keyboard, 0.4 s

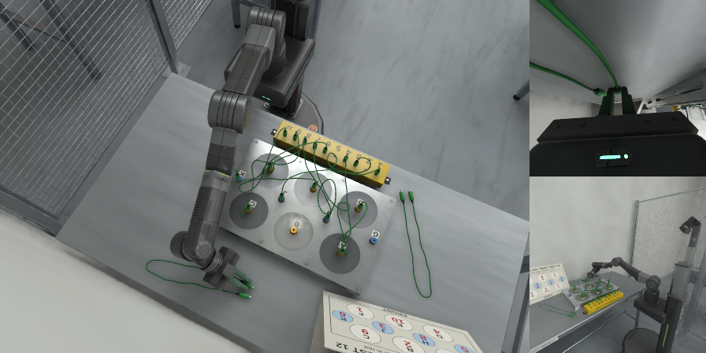R -61 1178 140, 68 64 -36, 47 -1 88, 12. Base. Camera 1195, 0 93 38, 100 0 0

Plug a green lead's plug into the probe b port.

> a4 r14 w2 x12
